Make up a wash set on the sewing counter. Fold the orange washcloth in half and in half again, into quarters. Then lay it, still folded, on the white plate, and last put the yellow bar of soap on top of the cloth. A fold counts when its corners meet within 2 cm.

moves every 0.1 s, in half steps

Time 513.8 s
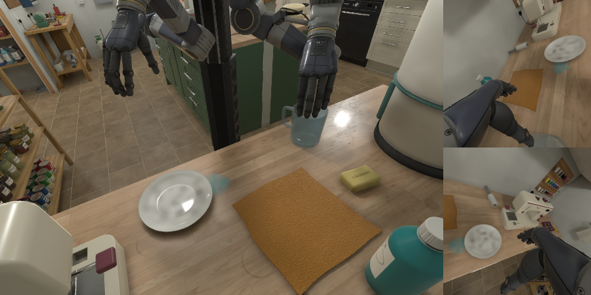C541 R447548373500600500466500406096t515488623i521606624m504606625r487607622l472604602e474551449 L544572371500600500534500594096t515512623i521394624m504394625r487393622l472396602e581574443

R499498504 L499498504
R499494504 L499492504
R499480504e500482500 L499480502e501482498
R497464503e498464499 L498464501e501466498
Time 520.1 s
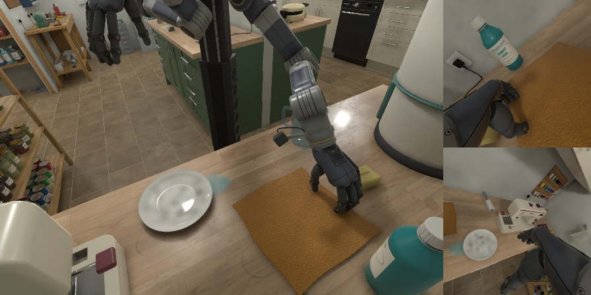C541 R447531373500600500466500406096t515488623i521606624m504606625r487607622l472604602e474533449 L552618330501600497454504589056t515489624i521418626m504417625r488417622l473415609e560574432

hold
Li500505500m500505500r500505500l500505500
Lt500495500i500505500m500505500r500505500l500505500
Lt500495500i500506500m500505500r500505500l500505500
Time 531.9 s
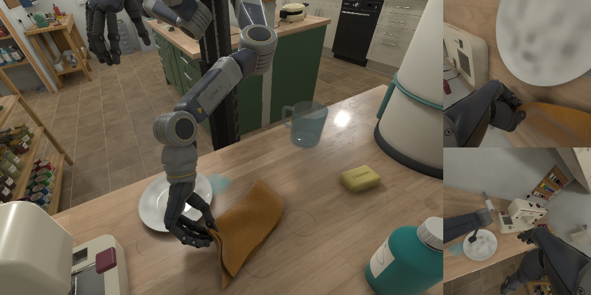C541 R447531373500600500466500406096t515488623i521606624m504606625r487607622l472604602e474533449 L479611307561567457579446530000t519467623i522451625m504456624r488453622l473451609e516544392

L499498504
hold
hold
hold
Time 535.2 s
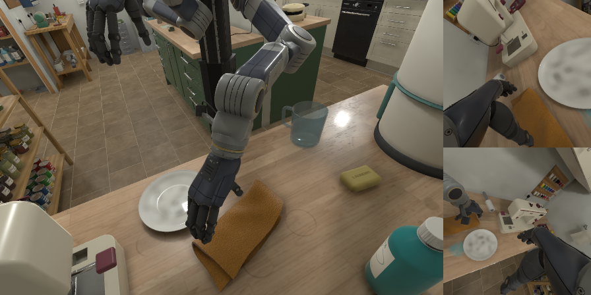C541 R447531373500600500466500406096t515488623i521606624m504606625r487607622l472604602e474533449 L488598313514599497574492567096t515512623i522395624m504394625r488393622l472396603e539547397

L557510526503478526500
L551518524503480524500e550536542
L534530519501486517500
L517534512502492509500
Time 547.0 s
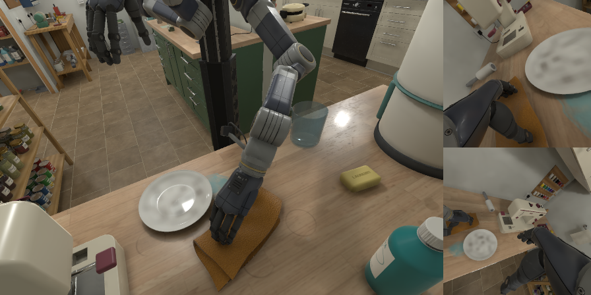C541 R447531373500600500466500406096t515488623i521606624m504606625r487607622l472604602e474533449 L493617320499600498571502570091t515505624i521402625m504397625r488398622l472400604e546563408

Lt500493500i500506500m500506500r500504500
Lm500506500r500504500l500499500
Lt500492501i500505500m500506501r500504500l500496498
Lt500492500i500506500m500506500r500504500
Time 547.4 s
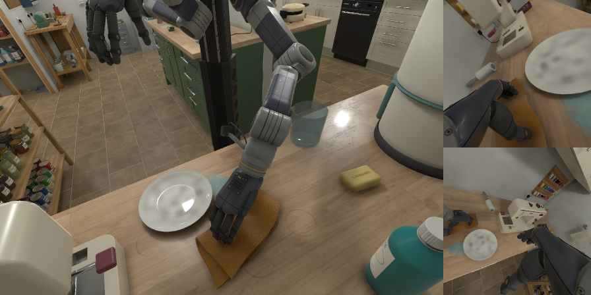C541 R447531373500600500466500406096t515488623i521606624m504606625r487607622l472604602e474533449 L493617320499600498571502570082t515501624i521407625m504401625r488402622l472398604e546563408

L499506504i500506500m500506500r500504500
Li500506500m500506500r500504500
Lt500492501i500506501m500506501r500504500
Lt500492501i500506501m500506501r500504500
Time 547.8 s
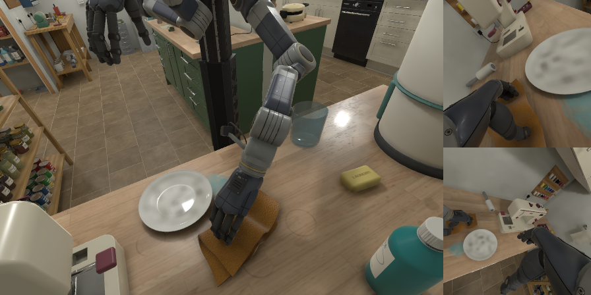C541 R447531373500600500466500406096t515488623i521606624m504606625r487607622l472604602e474533449 L493617320499600498571502570073t515498624i521412625m504407625r488407622l472396602e546563408

Li500506500m500506500r500504500
Lt500494500i500504500m500505500r499504500
L501508504i500504500m500505500r499504500
Li500505500m500505500r500504500
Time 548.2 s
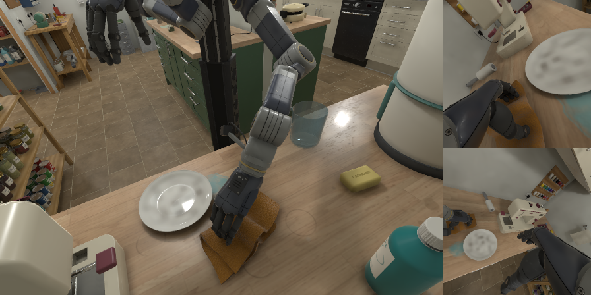C541 R447531373500600500466500406096t515488623i521606624m504606625r487607622l472604602e474533449 L493617320499600498571502570066t515495624i521415625m504412625r487412622l472396602e546563408

Lt500495500m500505500r500505500
Lt500494500i500505500m500505500r500505500
Li500505500m500505500r500505500
Lt500494500i500505500m500505500r500505500
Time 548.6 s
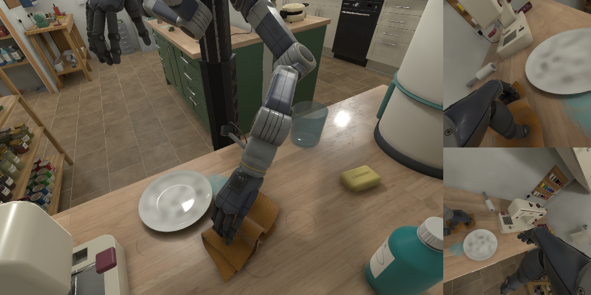C541 R447531373500600500466500406096t515488623i521606624m504606625r487607622l472604602e474533449 L493617320498600498571502570060t515493624i521420626m504416625r487418622l472396602e546563408

Lt500494500i500505500m500505500r500505500
Lt500494500i500505500m500505500r500505500
Lt501494500i500505500m500505500r500505500
Li500505500m500505500r500505500
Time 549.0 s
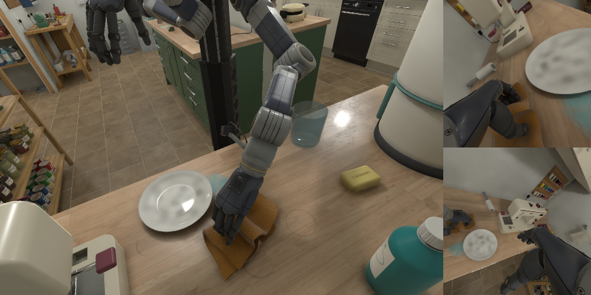C541 R447531373500600500466500406096t515488623i521606624m504606625r487607622l472604602e474533449 L493617320499600498571502570052t514490624i521425625m504421625r487424622l472396602e546563408

Lt501494500i500505500m500505500r500505500
Li500505500m500505500r500506500
Li500506500r500506500
Li500506500m500504501r500506500
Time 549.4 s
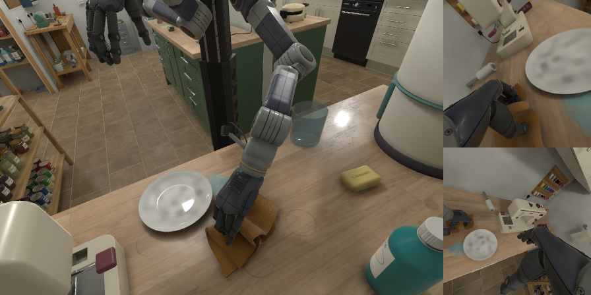C541 R447531373500600500466500406096t515488623i521606624m504606625r487607622l472604602e474533449 L493617320498600498571502570046t515489624i521429626m504425625r488430622l472396602e546563408

Lt500495500i500506499m500504500r500506500
Li500507499m500505500r500506500
Lt500499501i500507500m500506500r500506500
Lt501499500r500506500
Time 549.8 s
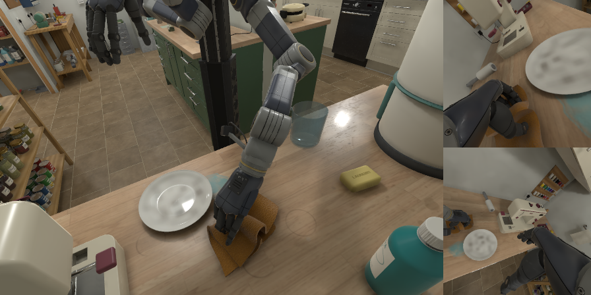C541 R447531373500600500466500406096t515488623i521606624m504606625r487607622l472604602e474533449 L493617320498600498571502570042t514489624i521434626m504429625r488438622l472396602e546563408

Li500507500m500505500r500506500
Li500509499m500506500r500506500
L500508506i500509499m500506499r500506499
Li500504498m500506499r500506499
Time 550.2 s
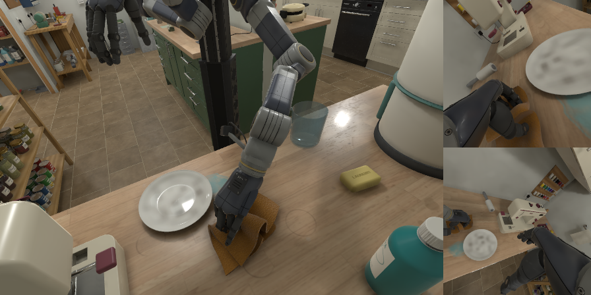C541 R447531373500600500466500406096t515488623i521606624m504606625r487607622l472604602e474533449 L492617320498600498571503570039t514491624i521439627m504434626r488445622l472396602e546563408

Li500502499m500506500r500506500
Lr500505500
Lm500506500r500505500
L500510506t501486499i500507498m500504498r500495499
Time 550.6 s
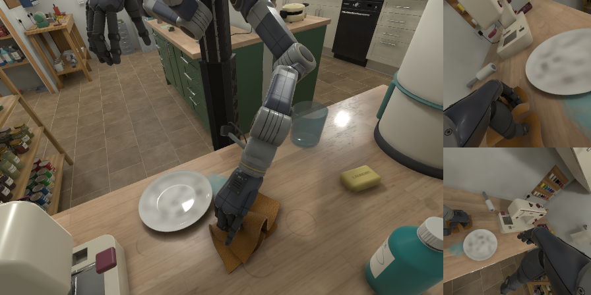C541 R447531373500600500466500406096t515488623i521606624m504606625r487607622l472604602e474533449 L493617320498600498571503570037t514491624i521439626m504437626r487451622l472396602e546563408

Lt502470495i499515494m500507496r500495500l500501501
Lt504456489i499522491m500511495r500495500l500502501
Lt504459487i499522491m500512496r500501500
L499506504t504466487i498520491m501510497r500504500
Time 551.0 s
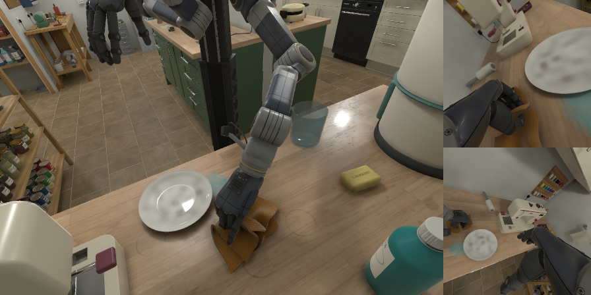C541 R447531373500600500466500406096t515488623i521606624m504606625r487607622l472604602e474533449 L493617321499600498571502570010t514472622i522447624m504446622r487444622l472398603e546563408

L499506504t505468487i497521491m501509498r500507499
Lt506468487i499523491m501509498r501508499
Lt506467486i498523490m500510497r502509496
L501508504t506464485i498524489m500511496r502509496
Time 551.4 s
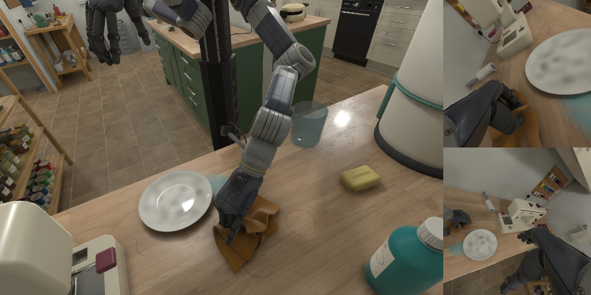C541 R447531373500600500466500406096t515488623i521606624m504606625r487607622l472604602e474533449 L493617320498600498571503570008t513473623i520451625m504449624r487449623l472398603e546563408

Lt506462484i498524488m500511496
Lm501511495r501506497
Lt507460483i497523488m502511495
Lt507459482m503511495
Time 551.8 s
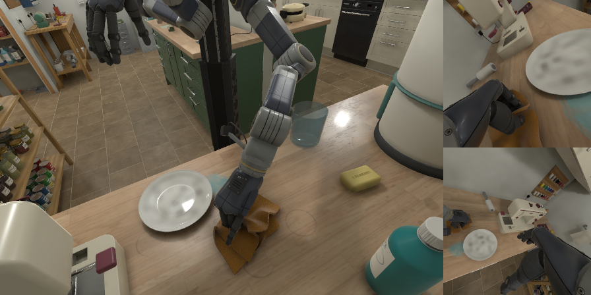C541 R447531373500600500466500406096t515488623i521606624m504606625r487607622l472604602e474533449 L493617320498600498571503570007t513474624i521452625m502451624r488452621l472398603e546563408

hold
L499496502500500500500m501512494
L499482504504500501500t506458482
L501466504507500504500
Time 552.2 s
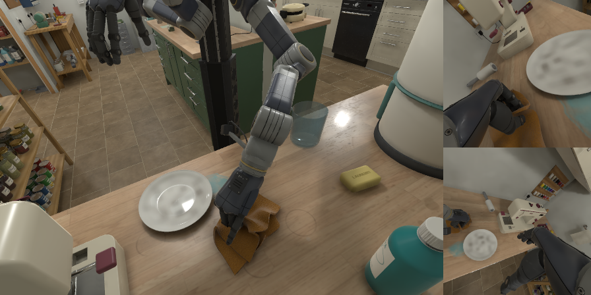C541 R447531373500600500466500406096t515488623i521606624m504606625r487607622l472604602e474533449 L493616320498600500571502570006t513474624i521452625m503452625r488452621l472398603e546562408

L501444504510500509500m502512494
L499428504511500512500t507457481
L499418502511500512500
L498420501511500512500
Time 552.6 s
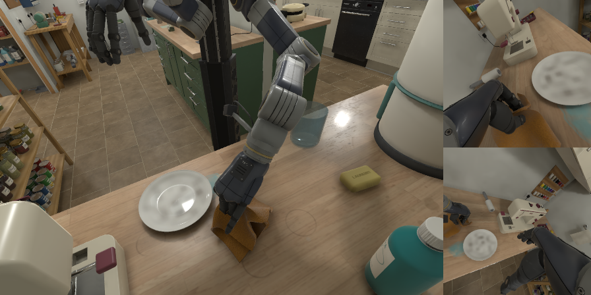C541 R447531373500600500466500406096t515488623i521606624m504606625r487607622l472604602e474533449 L493602320490599507571502571006t514474624i521452625m505452626r488453621l472398603e547557405

L489426497511492512500e501464482
L477432493509482513500e501470484
L467448490505474512500
L462468488501468511500
